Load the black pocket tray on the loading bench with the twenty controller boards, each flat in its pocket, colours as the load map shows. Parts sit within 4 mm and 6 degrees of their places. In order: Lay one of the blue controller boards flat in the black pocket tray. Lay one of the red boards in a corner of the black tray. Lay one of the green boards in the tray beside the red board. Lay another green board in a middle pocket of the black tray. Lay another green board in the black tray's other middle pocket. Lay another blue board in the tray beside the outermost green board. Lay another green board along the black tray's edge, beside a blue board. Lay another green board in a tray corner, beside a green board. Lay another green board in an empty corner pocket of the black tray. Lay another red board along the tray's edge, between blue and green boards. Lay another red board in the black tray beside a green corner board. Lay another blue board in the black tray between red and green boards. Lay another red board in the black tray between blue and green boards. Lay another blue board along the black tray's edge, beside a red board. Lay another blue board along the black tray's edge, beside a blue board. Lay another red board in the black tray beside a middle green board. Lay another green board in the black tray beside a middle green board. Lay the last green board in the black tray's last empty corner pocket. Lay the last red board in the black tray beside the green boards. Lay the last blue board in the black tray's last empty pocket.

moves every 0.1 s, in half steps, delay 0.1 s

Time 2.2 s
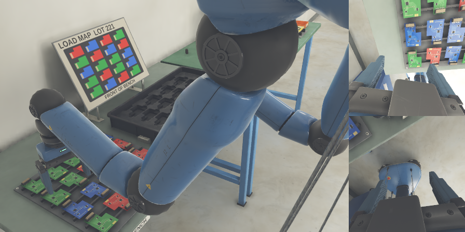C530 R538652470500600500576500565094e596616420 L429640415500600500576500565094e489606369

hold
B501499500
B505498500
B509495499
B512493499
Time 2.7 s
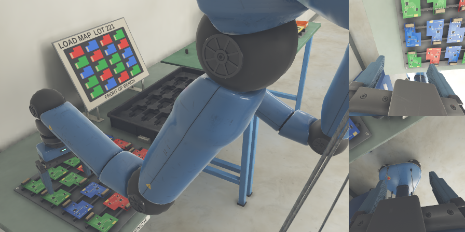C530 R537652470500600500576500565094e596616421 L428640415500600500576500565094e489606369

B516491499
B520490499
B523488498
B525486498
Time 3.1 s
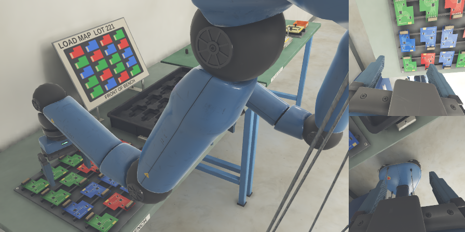C530 R536652478500600500577500564094e595616429 L427640424500600500577500564094e488606377

B528484498
B530483498
B532483497
B534482497
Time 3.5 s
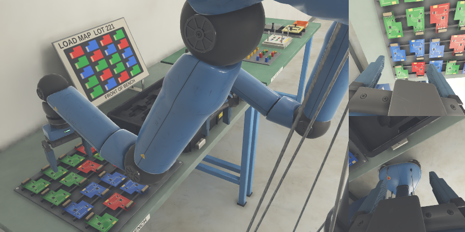C530 R534652492500600500577500564094e592616443 L425640438500600500577500564094e485606392

B535481498
B536480498
B536480497
R502500499 B537480497
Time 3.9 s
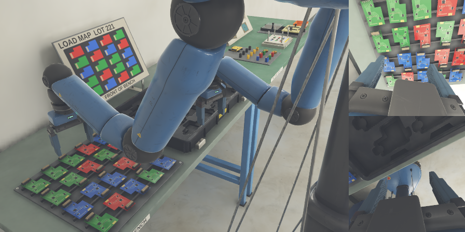C530 R532652510500600500578500563094e589616460 L422641457500600500577500563094e482606410

B536480497
B535480497
B534481498
B533482498
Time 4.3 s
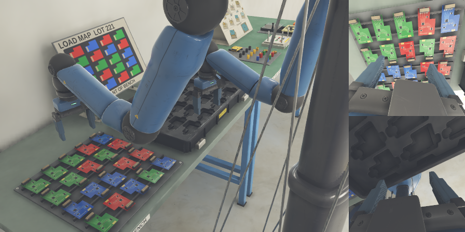C530 R530652529500600500578500562094e587616478 L419641477500600500578500562094e479606429

B531484498
B528485498
B526486498
B523487498
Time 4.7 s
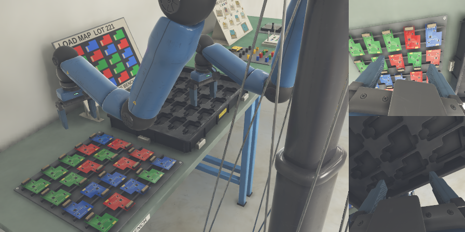C530 R527652544500600500578500562094e584616493 L416641493500600500578500562094e476606445

B520489498
B516491499
B513493499
B509495499
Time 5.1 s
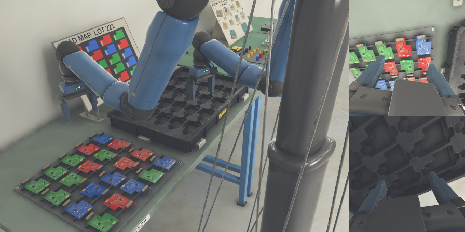C530 R526652555500600500579500562094e583616503 L415641504500600500579500562094e474606455

B505497500
hold
hold
hold
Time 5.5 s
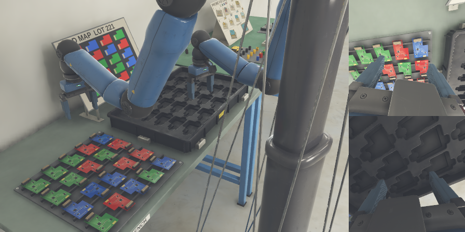C530 R526652558500600500579500562094e583616506 L415641507500600500579500562094e474606458

hold
hold
R511500506503502501500 L501500502501506502460
R525500511503504503500 L501500502503512503460
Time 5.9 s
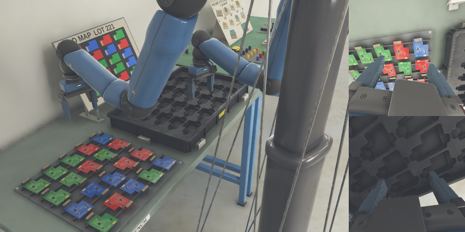C530 R526652557500600500579500562094e583616506 L415640507500600500579500562094e474606458

R540500517505506502500 L503498501503518503460
R552498523508510503500 L504498498503524503500
R563498529511512504500 L504498500505530502500
R572500534513512505500 L505498502507534501460
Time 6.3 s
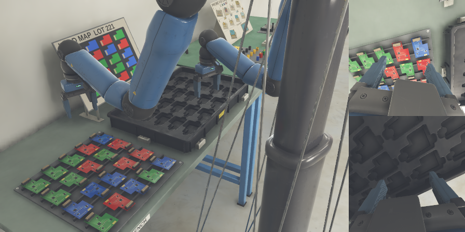C530 R534652561498600504582499557094e587616503 L415640507498600502586500550079e475607457

R574500535513514505500 L505498502508536503461
R574500535512514503500 L504498500508536503500
R575500532512512503500 L504500500507536501500
R575498532513512505500 L503500501507536501500
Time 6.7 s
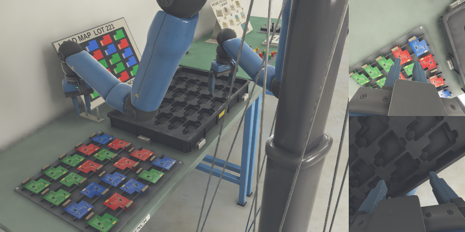C530 R550652569495599513587498549094e593617496 L416640507498600509597500525025e477608455

R575498532513514505500 L503498501507536501500
R575500531512514503500 L504498498507534501500
R576500530512512503500 L504498500508534499500
R576498530512512503500 L504502505508536499500
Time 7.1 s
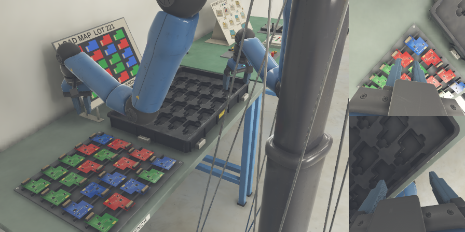C530 R567652576492597523592498540094e595616489 L417640507500599514600500498025e477608454

R576498530512514503500 L501516522508536499500
R578500529511514506500 L500534539508536499500
R578500529511514506500 L499560546507534497500
R576500528512514503500 L498584540505532498500
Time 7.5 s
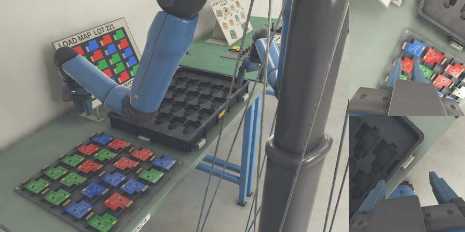C530 R584652583491594532595499530094e593616487 L417644512506598520595500470025e475608454

R568498525512512501500 L499586529506526499500
R556498519510510502500 L501574517504520500500
R541498515507508501500 L501554508504514498500
R528498509504506500500 L502534504502508499500
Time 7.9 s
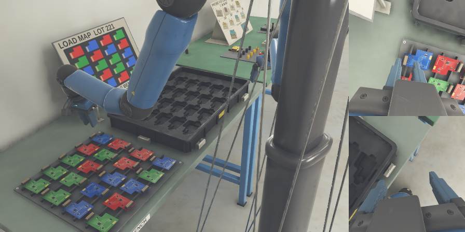C530 R599652588491591541598500521094e590616488 L417662519512597521587500451025e473606457

R515498504503502501500 L498516501
L500506500
hold
hold
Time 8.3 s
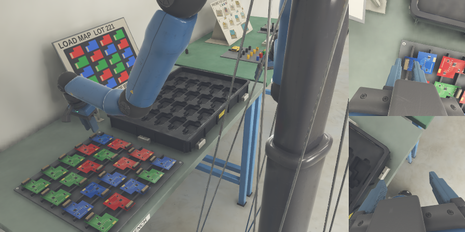C530 R603651590491590543598500519094e590616488 L417667519514597522585500448025e472605458

L499516498502502499500
L499534498
L499530498
L500516500
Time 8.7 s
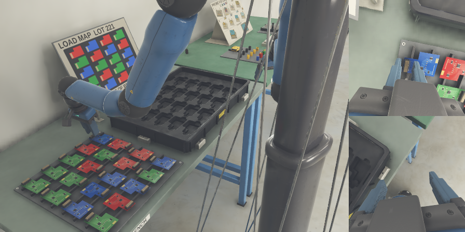C530 R603651590492590543598500519094e590616488 L417671519514596522585500447025e472605458

R500500500
hold
L502498499501500502475
hold
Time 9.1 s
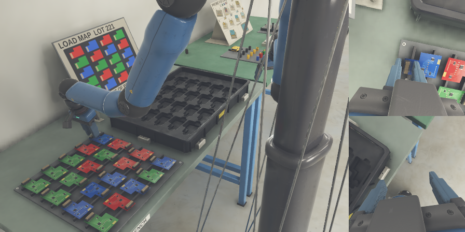C530 R603652590492590543598500519094e590616488 L417672519514596522585500447025e472605458

hold
hold
hold
hold
hold
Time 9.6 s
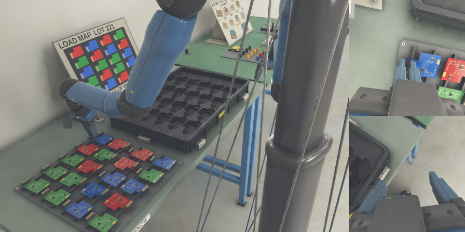C530 R603651590492590543598500519094e590616488 L417672519514596523585501447010e472605458

hold
L500484500
L501466502
L506448508500494500500
L515438515499488498500
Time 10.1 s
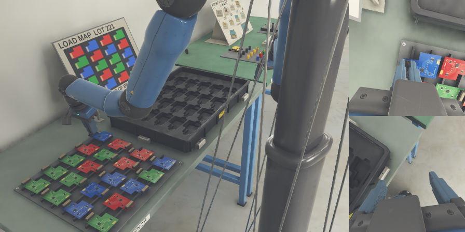C530 R602651590492590543598500519094e590616488 L417667520513596523585501448010e473605457

L528440529501478497500
L536452541502468499500
L540470546502466499500
L540484546503466497500
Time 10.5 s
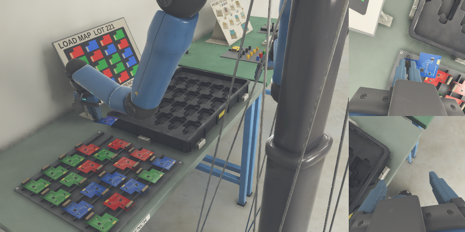C530 R603651590492590543598500519094e590616488 L424656527509596525594501465010e476607458

L540494546504464498500
L539500544504464498500
L541500543504466498500
L542498545502466499500
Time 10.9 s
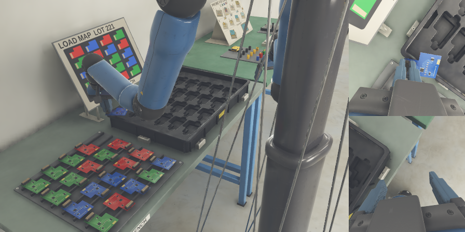C530 R603652590492590543598500519094e590616488 L432655537503596529600500492010e482608459

L539498544503464501500
L539500544504464500500
L541500543504466498500
L540500541502466499500
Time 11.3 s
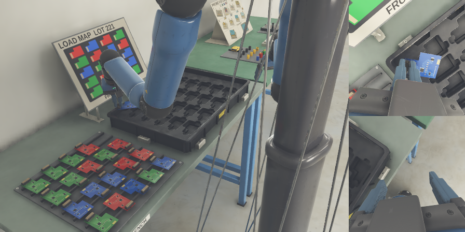C530 R603652590492590543598500519094e590616488 L441654547494595531598500519010e487609462

L540498541503466501500
L540498541503466501500
L540500541503464501500
L541502543503464501500
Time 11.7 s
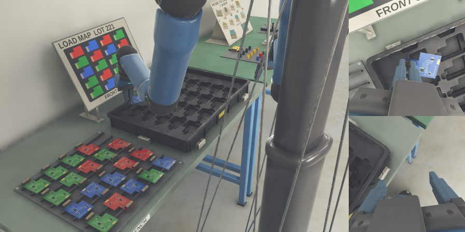C530 R603651590492590543598500519094e590616488 L450654556486594530590500544010e491608466

L540506541503466501500
L540508541504466500500
L540512541504464500500
L539514540503466501500
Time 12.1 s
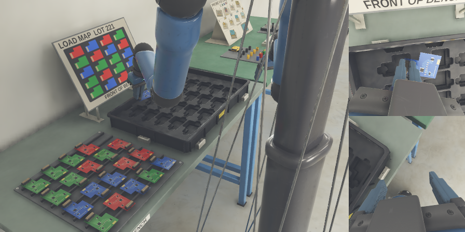C530 R603652590492590543598500519094e590616488 L459656566478594527574499567010e494606472

L537518534501470502500
L533520529502474499500
L522518521502482499500
L515516513500488500500
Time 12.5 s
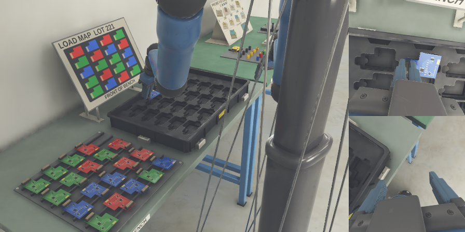C530 R603652590492590543598500519094e590616488 L467660573472593522558499581010e498601481

L507510506
hold
hold
L500512500501500502500
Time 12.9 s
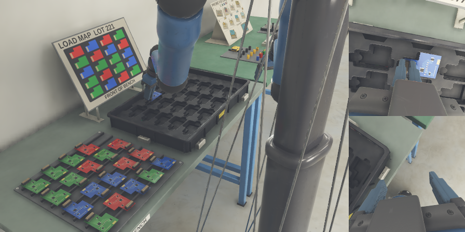C530 R603652590492590543598500519094e590616488 L468662574471593521555499583010e498599484

L500524500
L502520499
L501510497
L503506497
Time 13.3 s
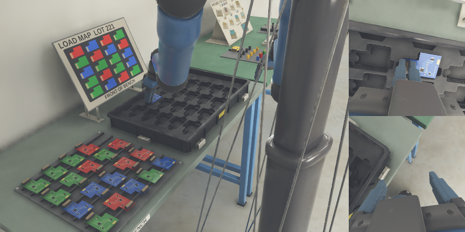C530 R603652590492590543598500519094e590616488 L468666574470593521555499583010e498599484

L504506498499500498500
L502510499492500491500
L498514501486500484510
L498510501490500487507
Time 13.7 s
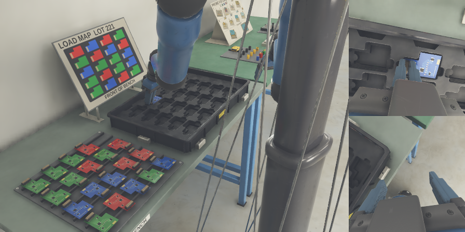C530 R603651589492590543598500519094e590616488 L468668574473594519555499584010e498598486

L498502501496500495500
hold
hold
hold
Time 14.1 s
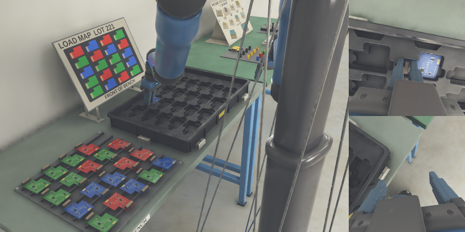C530 R603652590492590543598500519094e590616488 L468669574478596514555500584017e496594489

hold
hold
L500486500
L498468496500502500508
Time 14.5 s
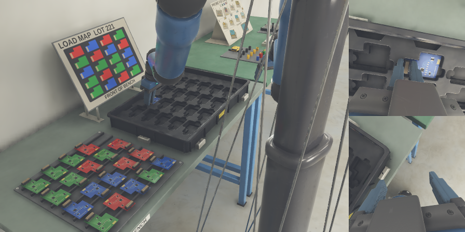C530 R603652590492590543598500519094e590616488 L468669574478596514555500584017e496594489

L486458484500510500500
L474458470500520500500
L462464458500528500500
L451474449500532500500
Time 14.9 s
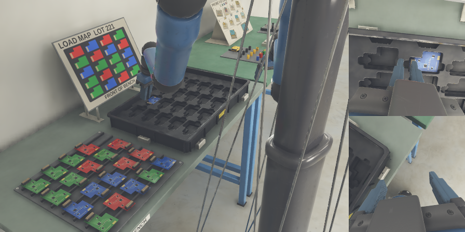C530 R603652590492590543598500519094e590616488 L464660570479596517564500577019e495599484

L451484447500536500500
L451492447498536501500
L451496447498536501500
L452498447500536500500
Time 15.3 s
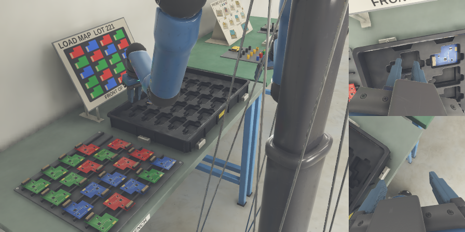C530 R603651590492590543598500519094e590616488 L453656558485596522582500557025e492605472

L452498447500534500500
L452498447500534500500
L454500446500536500500
L452500447498536501500
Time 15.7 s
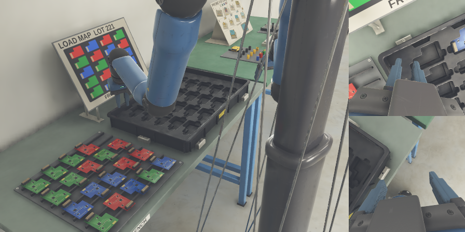C530 R603651590492590543598500519094e590616488 L443656546491596525594500533025e489608464

L452500447498536501500
L454500446500536500500
L454500446500536500500
L452500447498534501500
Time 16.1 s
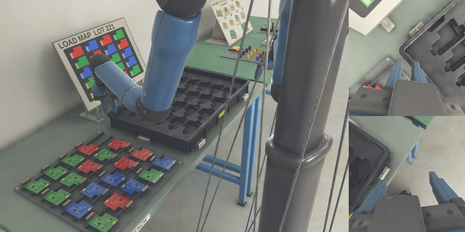C530 R603652590492590543598500519094e590616488 L432656534498596527600500505025e485610458

L452500445498534501500
L454502444500536500500
L454506444500536500500
L454510444500536500500
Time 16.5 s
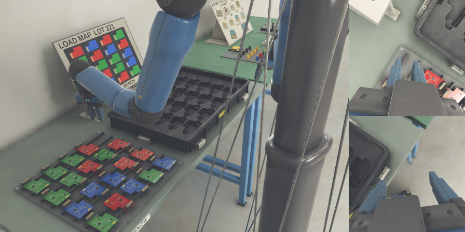C530 R603652590492590543598500519094e590616488 L422657522506596526598500478025e480609455

L454518444498536501500
L454524446498534501500
L459530450500530500500
L464534459500526500500
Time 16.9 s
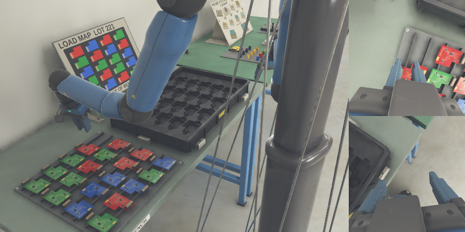C530 R603651590492590543598500519094e590616488 L412661509513596523588500453025e473607453

L476532471498518501500
L486524482499510503500
L494512492501506502500
L498504496500502500500
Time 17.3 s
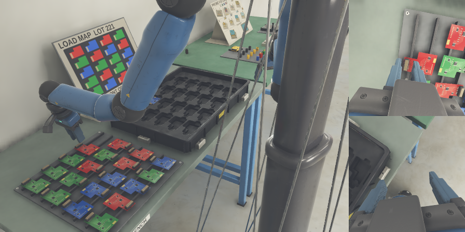C530 R602651590492590543598500519094e590616488 L407667504515596521582500443025e468605453

hold
hold
L500512500
L500526500
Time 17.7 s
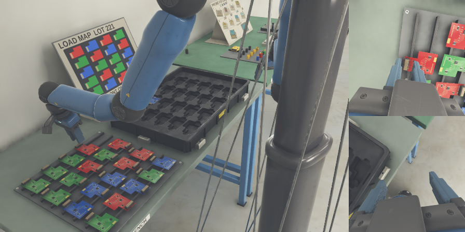C530 R603651590492590543598500519094e590616488 L407668504515596521582500442025e468605453

L500524500
L500514500
hold
hold
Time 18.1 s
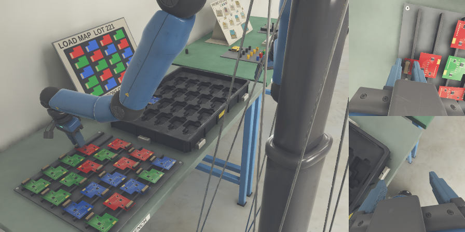C530 R603651590492590543598500519094e590616488 L407672504515596521582500442025e467604453

L500498500500500500475
L500500500
L500500500
hold
hold
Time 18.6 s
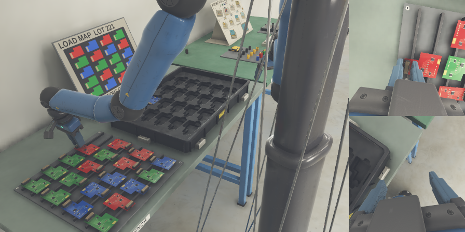C530 R603651590492590543598500519094e590616488 L407672504515596521582500442013e467604453

hold
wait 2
L500484500
L503466501500498500500
L510452509500490500500
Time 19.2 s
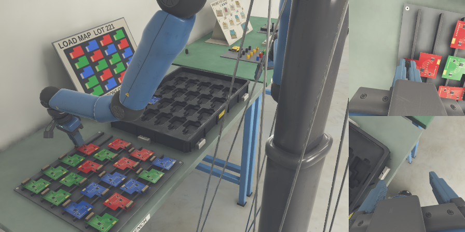C530 R603651590492590543598500519094e590616488 L407671504515596521582500442010e467605453

L520448520500482500500
L528452529501474497500
L534462538503468497500
L535474539504464498500
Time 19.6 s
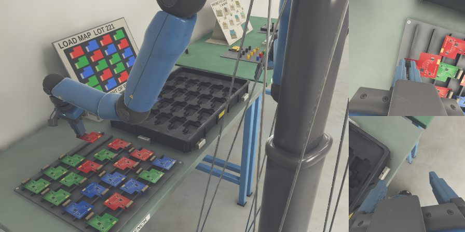C530 R603651590492590543598500519094e590616488 L411660508512596523589500454010e472607452

L534480538502464499500
L536486537502464499500
L534488538504464498500
L534492538504464498500
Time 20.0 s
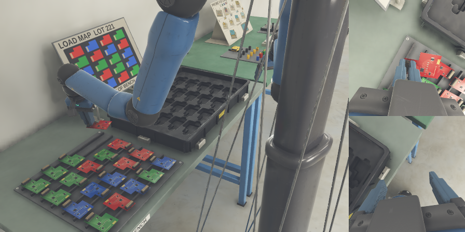C530 R603651590492590543598500519094e590616488 L418656516506596528598500480010e479609452

L536496537504464498500
L535498535502466499500
L533498536502466499500
L535498535504464500500
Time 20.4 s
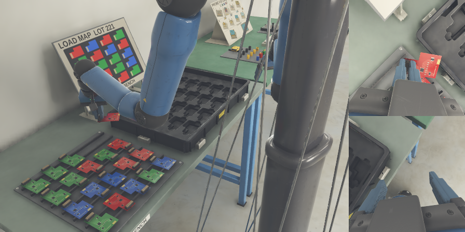C530 R603651590492590543598500519094e590616488 L426655524498595530600499507010e484611452

L536498537504464500500
L535498535503464501500
L535500535502464499500
L535500535503464501500
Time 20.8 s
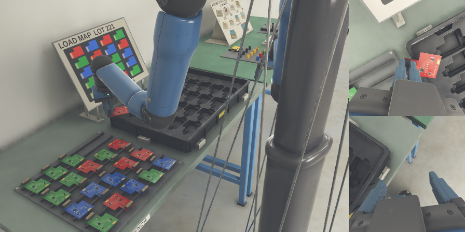C530 R603651590492590543598500519094e590616488 L434654533489595531594499534010e489612453

L535500535503466501500
L536500532503466501500
L534500533503464501500
L537508534503464501500
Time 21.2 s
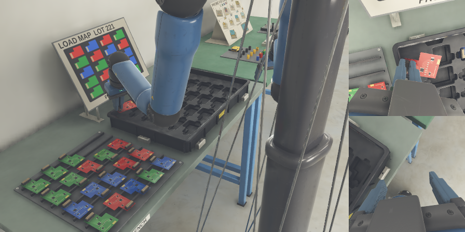C530 R603652590492590543598500519094e590616488 L442654540481594528581499558010e493612456

L536516532503466501500
L530524528503470501500
L526528524503474501500
L520530515502480499500
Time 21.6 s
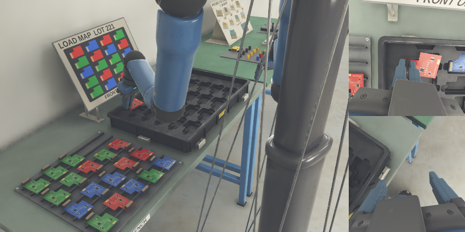C530 R603652590492590543598500519094e590616488 L449658547473593524563499577010e495611460

L511526510502488499500
L505514507
hold
hold
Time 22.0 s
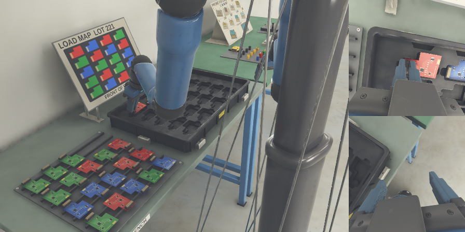C530 R603652590492590543598500519094e590616488 L452663550470593522555498584010e496610462

hold
L501508497498500501500
L501516497
L502514499
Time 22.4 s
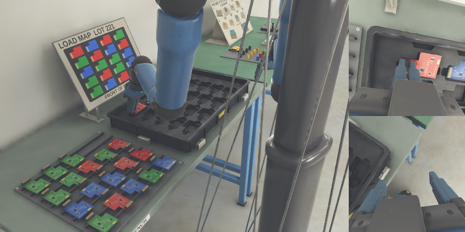C530 R603651590492590543598500519094e590616488 L452665550470593521555499583010e496610462

L501508497
L503506497
L504508498499498498500
L500512500492498491500
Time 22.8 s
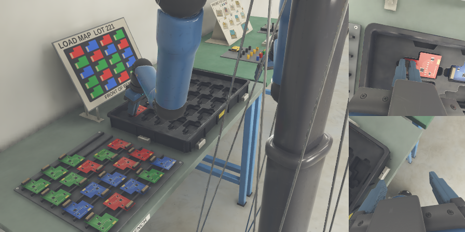C530 R603651590492590543598500519094e590616488 L452667550470593521555499584010e496610462

L498514501486500484510
L498510501490502487507
hold
hold
